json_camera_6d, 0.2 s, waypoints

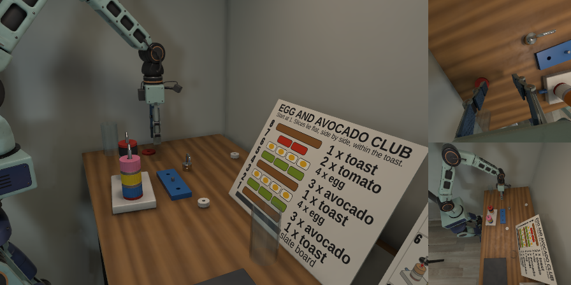R -205 -25 1131, -2 94 33, 30 32 -90, 68. Base. Camera 452, 1 -94 -34
{"arm": {"position": [-0.205, -0.025, 1.131], "rotation": [0.955, -0.083, 0.286, 0.297, 0.318, -0.900], "gripper": 0.068}, "base": [0.000, 0.000, 0.000]}

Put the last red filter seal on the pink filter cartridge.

{"arm": {"position": [-0.230, -0.016, 1.176], "rotation": [0.954, -0.092, 0.285, 0.300, 0.324, -0.897], "gripper": 0.068}, "base": [0.000, 0.000, 0.000]}
